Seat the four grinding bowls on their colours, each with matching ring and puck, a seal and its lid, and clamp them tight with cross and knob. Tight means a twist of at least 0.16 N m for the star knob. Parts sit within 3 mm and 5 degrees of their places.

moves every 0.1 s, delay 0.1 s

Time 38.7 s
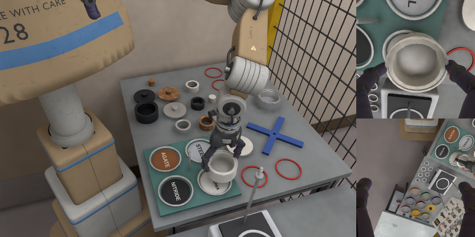C544 R457536339499600499578501562126t500426646i500574647e402472330 L532660374500600499589500545083t500551646i500452647e544559419

L489506491500497500500
L493507495
L496505499
L498503501
L499501501
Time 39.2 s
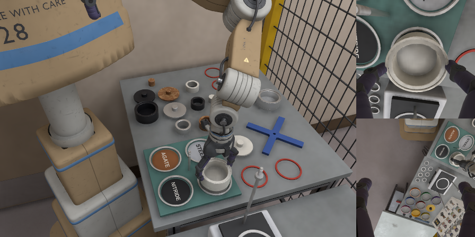C544 R458536339499600499578501562126t500426646i500574647e402472330 L529665371500600499588500548083t500551646i500452647e541563414

hold
L498496500
hold
hold
hold
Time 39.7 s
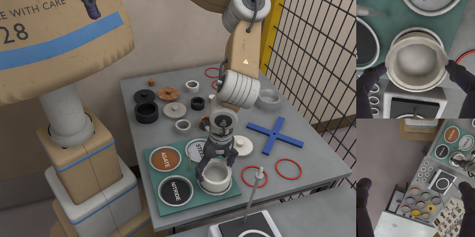C544 R457536339499600499578501562126t500426646i500574647e402472330 L529666371500600499588500548083t500551646i500452647e541564414

L499497500
L499499500
L499501501
L499501501
L498501500
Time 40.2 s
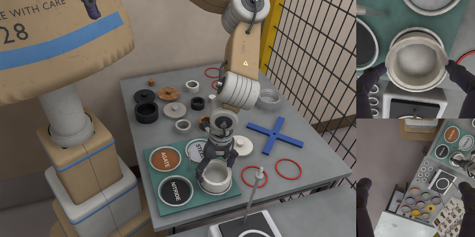C544 R458536339499600499578501562126t500426646i500574647e402472330 L529667371500600499588500548083t500551646i500452647e540564414

L498500499
L498500500
hold
L499497500
L499497500
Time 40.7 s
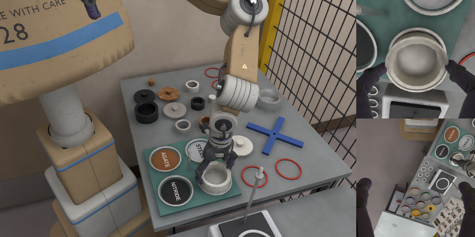C544 R457536339499600499578501562126t500426646i500574647e402472330 L529669371500600499588500548083t500551646i500452647e540565413

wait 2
L499499500t500481499i500529496
Lt500501500i500500501
Lt500502500i500498500
Lt500504500i500496500
Lt500509500i500490500
Lt500513499i500485499
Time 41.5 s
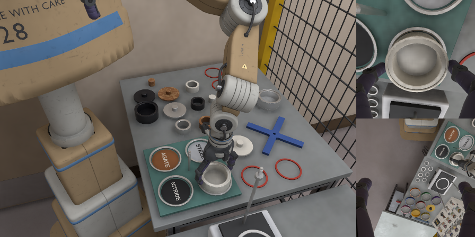C544 R457536339499600499578501562126t500426646i500574647e402472330 L529669370500600499588500548089t500555646i500449647e539565413

Lt500508500i500489500
Lt500502500
Li500499500
Li500501500
hold
hold
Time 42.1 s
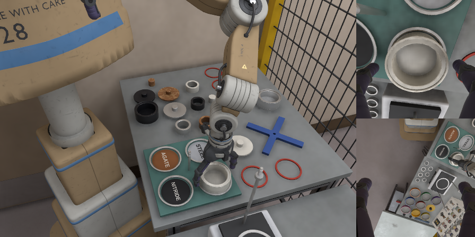C544 R457536339499600499578501562126t500426646i500574647e402472330 L529669371501600499588500548111t500564646i500437647e539565413

L498495501t500502500i500498500
L498490501
L499485500
L499481501
L501476505500501500500e508484504
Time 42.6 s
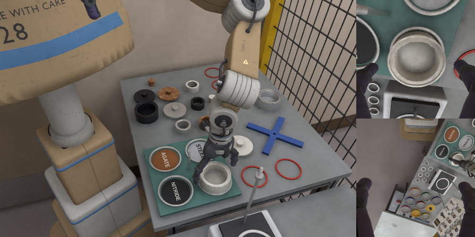C544 R457536339499600499578501562126t500426646i500574647e402472330 L529665371501600499588500548114t500566646i500435647e540564414

L504474511500502500500
L506480524501504500500
L509487536501506501500
L508493544500507501500
L504496548500508500500
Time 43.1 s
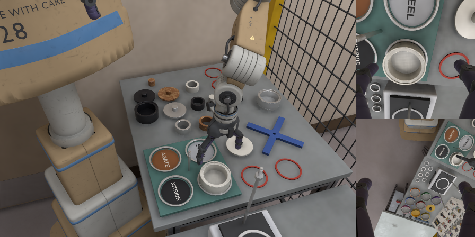C544 R457536339499600499578501562126t500426646i500574647e402472330 L532656382500600499591500542114t500566646i500435647e546556423

L495497550500509500500
L486498549501510500500
L478499547501510500500
L475499546500510500500
L472500546500510500500
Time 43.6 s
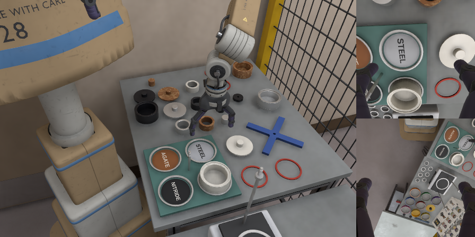C544 R457536339499600499578501562126t500426646i500574647e402472330 L527655407500600499596500526114t500566646i500435647e548554445

L470500547500510500500
L470501544500510500500
L470502543500510501500
L468502540500510501500e491496527
L465502538500510500500
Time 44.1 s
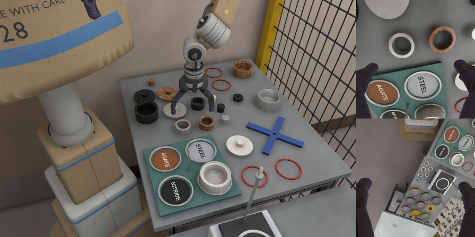C544 R457536339499600499578501562126t500426646i500574647e402472330 L512657430500600499600500508114t500566646i500435647e544553463

L461502534500510500500
L459502530499510500500
L458503521499509500500
L460503514499508500500
L462503508499507500500
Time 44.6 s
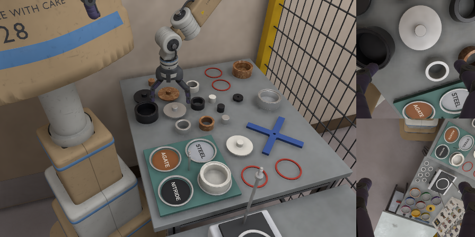C544 R457536339499600499578501562126t500426646i500574647e402472330 L492659445500600500600500491114t500566646i500435647e539556473

L465502505499507500500
L468502503499506500500
L471503503499505499500
L476504504499504499500
L480506503499503499500e471522507
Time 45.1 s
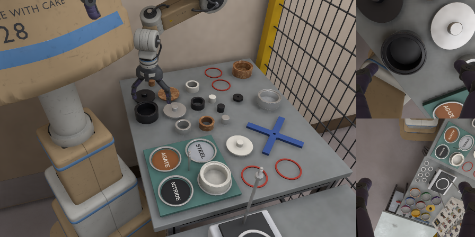C544 R457537339499600499578501562126t500426646i500574647e402472330 L475660449499600500598501480114t500566646i500435647e527575475

L487509500499502499500
L492510500e491505503
L497508500500501499500
L498505500
L499502500
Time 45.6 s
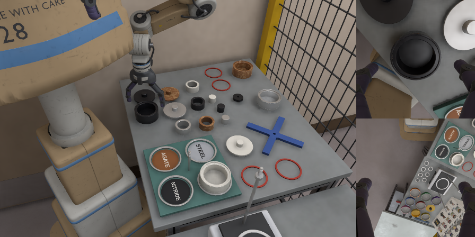C544 R457537339499600499578501562126t500426646i500574647e402473331 L471665450500600500597500477114t500566646i500435647e519581477

hold
hold
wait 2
L498502499
L498505499
L498509499
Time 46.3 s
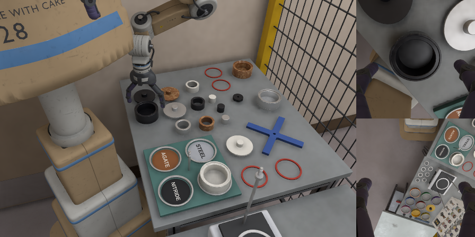C544 R457537339499600499578501562126t500426646i500574647e402472330 L471666449500600500597500477114t500566646i500435647e519581476

L498512500
L498512500
L499510500
L498507500
L498504500
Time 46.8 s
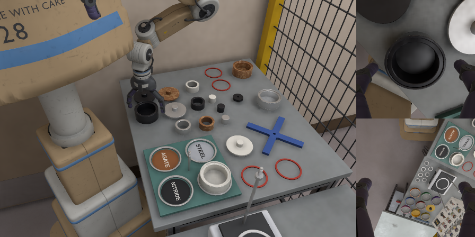C544 R457537339499600499578501562126t500426646i500574647e402472330 L471672449500600500597500477114t500566646i500435647e520581475

L498501500
hold
hold
hold
Lt500494500i500504500
hold
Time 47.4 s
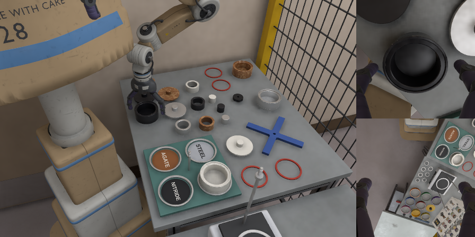C544 R457537339499600499578501562126t500426646i500574647e402472330 L471673449500600500597500477114t500566646i500435647e521581474

Li500504500
Lt500498500i500504500
Lt500499500i500504500
Lt500502500i500504500
Lt500504500i500504500
Li500504500
Li500504500
Li500504500
Li500504500
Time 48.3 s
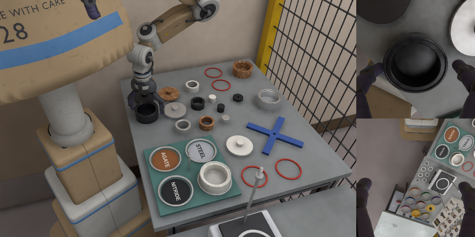C544 R457537339499600499578501562126t500426646i500574647e402472330 L471673449500600500597500477100t500563646i500446647e521581474

Li500504500
Lt500498500i500500499
Lt500487501i500513500
Lt500474501i500532497
Lt500463497i500550489
Lt500464496i500551486
Lt500460493i500553483
Li500554482
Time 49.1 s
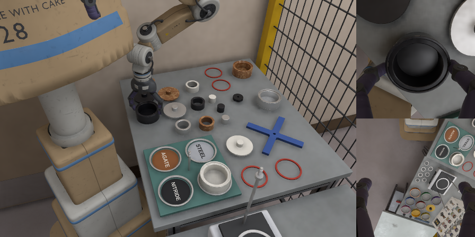C544 R457537339499600499578501562126t500426646i500574647e402472330 L471673449500600500597500477083t500553647i500453647e521581474

hold
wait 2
L498496500
L498493500
L498488499
L499485499
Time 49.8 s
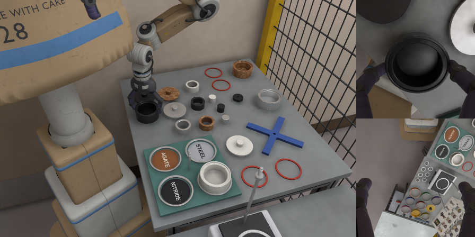C544 R457537339499600499578501562126t500426646i500574647e402472330 L471672449500600500597500477083t500553646i500453647e521581474

L500480498
L502479496500501499500
L506482490500503499500
L510488483499504499500
L511494480499505500500e520487490
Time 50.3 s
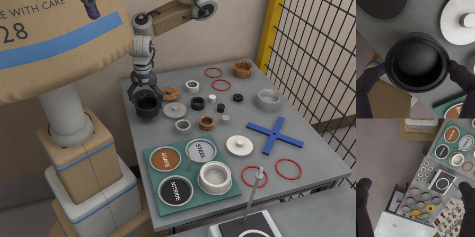C544 R457536339499600499578501562126t500426646i500574647e402472330 L472664446500600500597500475083t500553646i500453647e520581476

L509497482500504500500
L508497485500504500500e520484492
L506497485500504501500
L506497487500504501500
L506497488500504501500e505501490
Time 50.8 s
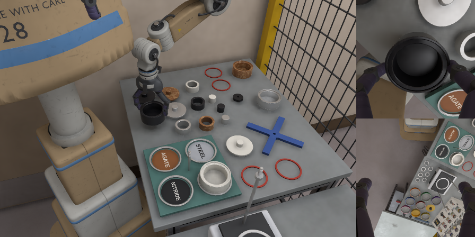C544 R458537339499600499578501562126t500426646i500574647e402472330 L478663437500600498594500467083t500552646i500453647e528576471

L508497489501503500500e503509483
L509497489502503500500
L511498486502504500500
L512500476501506500500
L513500467501508500500e505512451
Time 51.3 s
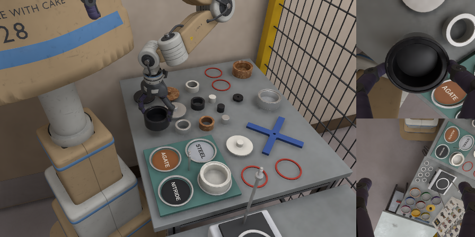C544 R457537339499600499578501562126t500426646i500574647e402472330 L482662428499600498592500460083t500552646i500453647e530580462

L512498462502509499500e509505442
L509497458501510499500e509499438
L502498457501509499500e505496440
L497499457501509499500e501494441
L495498456501509500500e499490442
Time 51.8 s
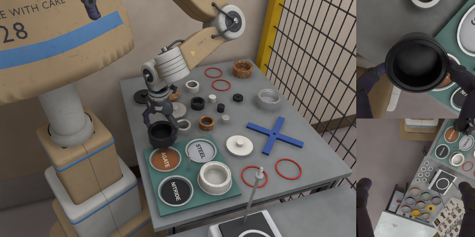C544 R458537339499600499578501562126t500426646i500574647e402472330 L486663408499600499584500446083t500552646i500453647e533582435

L495498458500508500500e498486449
L498497458500507500500e498482454
L503496460500506500500e499478460
L508496462500504500500e500479469
L511496463500503500500
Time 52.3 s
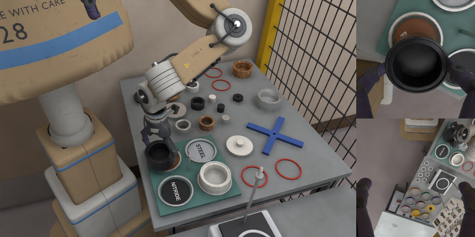C544 R457537339499600499578501562126t500426646i500574647e402472330 L486663386499600500576500436083t500552646i500453647e531575409

L513497466
L514498470
L513499474
L511499478
L510498480
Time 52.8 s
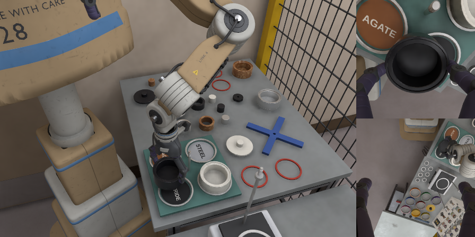C544 R457537339499600499578501562126t500426646i500574647e402472330 L493663370499600501575501434083t500552646i500453647e531570402

L509498484
L506502489499500499500
L503504494
L500504497
L499502499
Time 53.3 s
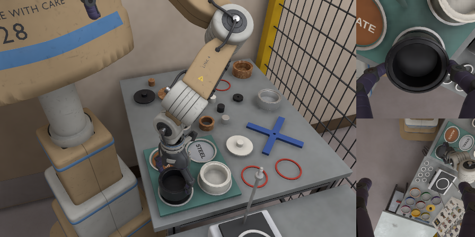C544 R457536339499600499578501562126t500426646i500574647e402472330 L497665364499600500575500434083t500552646i500453647e529569399

hold
L499498501
hold
hold
L500499500
L500500500
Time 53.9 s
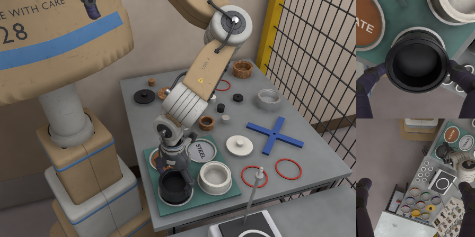C544 R457536339499600499578501562126t500426646i500574647e402472330 L497666363500600500575500434083t500552646i500453647e529570399

L500502500
L500503500
L500503500
L499502500
L499501500
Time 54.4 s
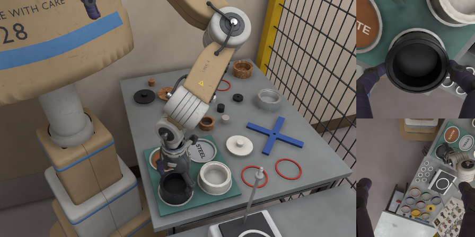C544 R457536339499600499578501562126t500426646i500574647e402472330 L498669363500600500575500434083t500552646i500453647e528571399

L499500500
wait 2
L499500501t500480499i500530495
Lt500499500i500500501
Lt500502500i500498500
Lt500504500i500496500
Lt500509500i500490500
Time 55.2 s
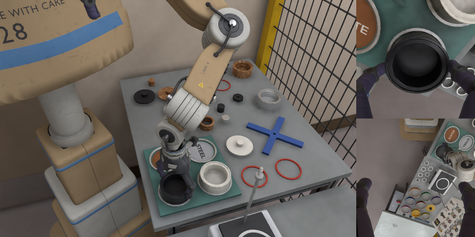C544 R457536339499600499578501562126t500426646i500574647e402472330 L498670363499600500575500434087t500554646i500451647e528571399

Lt500513499i500484499
Lt500508500i500488500
Lt500502500i500494500
hold
Lt500498500i500501500
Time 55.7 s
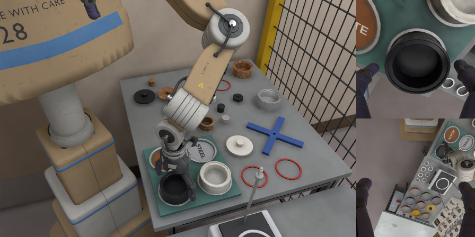C544 R457537339499600499578501562126t500426646i500574647e402472330 L498670363500600500575500434112t500565646i500436647e528571399

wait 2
L499495500t500502500i500498500
L499490500
L498485501
L498481501
L499476501
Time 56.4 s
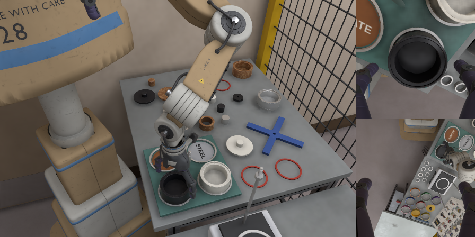C544 R457537339499600499578501562126t500426646i500574647e402472330 L498666363500600499575500434114t500566646i500435647e529570399

L499471501e508482496
L502466503
L506464507e513475500
L515470517501501500500
L524479527502502499500
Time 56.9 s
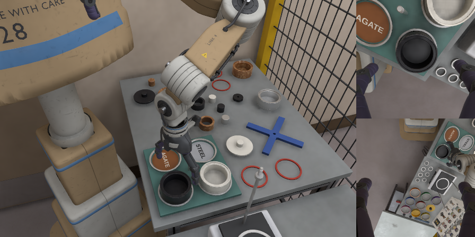C544 R457537339499600499578501562126t500426646i500574647e402472330 L500650365500600499575499434114t500566646i500435647e534561399

L530491535502502499500
L532498537502503499500
L532501537502503499500
L532499536502502498500
L533499537502502498500
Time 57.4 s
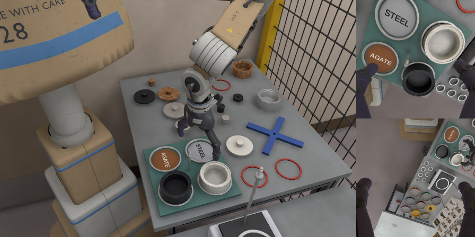C544 R458536339499600499578501562126t500426646i500574647e402472330 L516647383502600502572500431114t500566646i500435647e545555416

L532500536502502498500
L531501537502502498500
L531501536502502498500
L532502535502503498500
L534503537e500489536
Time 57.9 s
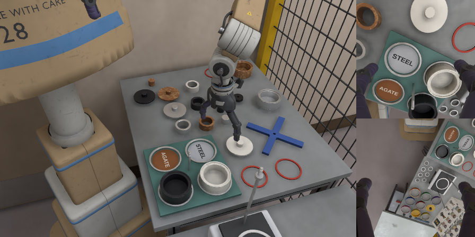C544 R457536339500600499578501562126t500426646i500574647e402472330 L534648402505600505569500428114t500566646i500435647e549551438

L532503538501502498500
L532503539501502498500
L532504539502502498500
L532504538502502498500
L532504538502502497500
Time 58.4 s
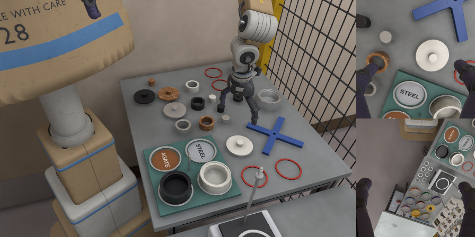C544 R457536339499600499578501562126t500426646i500574647e402473331 L552651422507599507566501425114t500566646i500435647e548546457

L531505537501502497500
L530505537501502498500
L530504536501502498500
L530504536501502497500
L529503535501502497500
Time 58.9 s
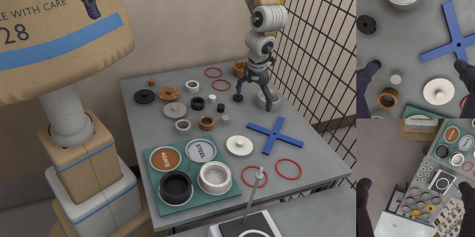C544 R457536339499600499578501562126t500426646i500574647e402473331 L569655441511599509564500423114t500566646i500435647e544544467

L526503532502502498500
L523503528501502498500e501500498
L522502526501502498500
L521501524501501497500
L517504522501501498500
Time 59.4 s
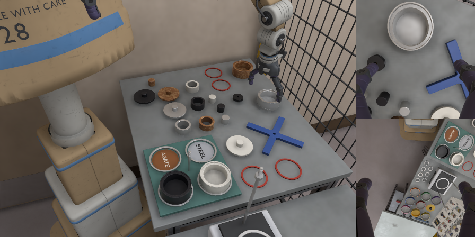C544 R458536339500600499578501562126t500426646i500574647e402472330 L583657457514598511561500421114t500566646i500435647e544544469

L515506518501501498500
L513509515
L510510511
L508510507
L505508504
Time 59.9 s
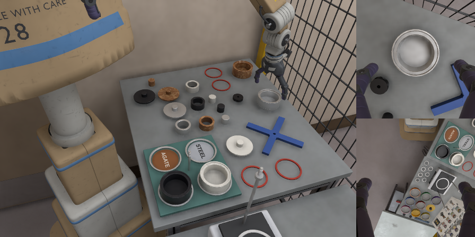C544 R458536339500600499578501562126t500426646i500574647e402472330 L590662465516598512560500420114t500566646i500435647e544549465

L503506503
L501504503
hold
hold
hold
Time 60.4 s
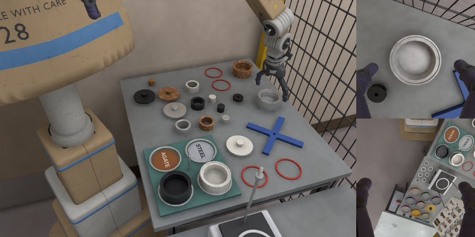C544 R457536339499600499578501562126t500426646i500574647e402472330 L592666466516598512560500420114t500566646i500435647e545553462

hold
hold
hold
L498497499
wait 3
L498501501
L498505501
L499509500
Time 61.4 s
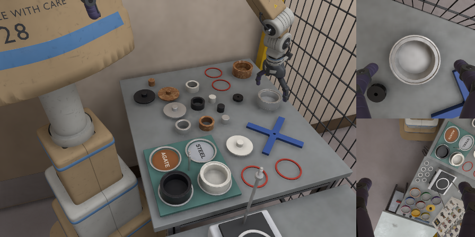C544 R457536339499600499578501562126t500426646i500574647e402472330 L592666466516598512560500420114t500566646i500435647e545553462

L499511499
L498511500
L497510500
L497507500
L498503500
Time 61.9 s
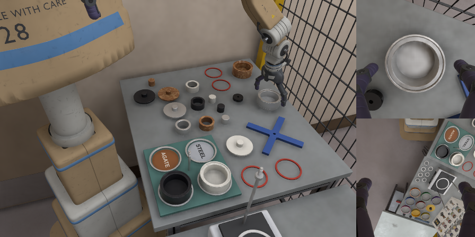C544 R458536339499600499578501562126t500426646i500574647e402472330 L592672466516598512560500420114t500566646i500435647e544559458

L499500500
hold
hold
L498498501
Lt500493500i500505500
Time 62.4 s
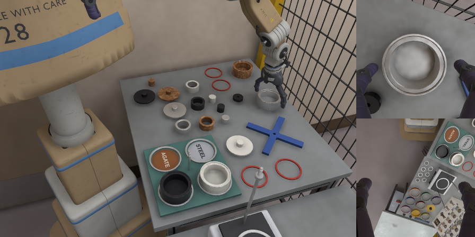C544 R457536339499600499578501562126t500426646i500574647e402472330 L592674466516598512560500420114t500566646i500435647e544561457

hold
Li500505500
Li500505500
Li500505500
Lt500499500i500505500
Lt500498500i500505500
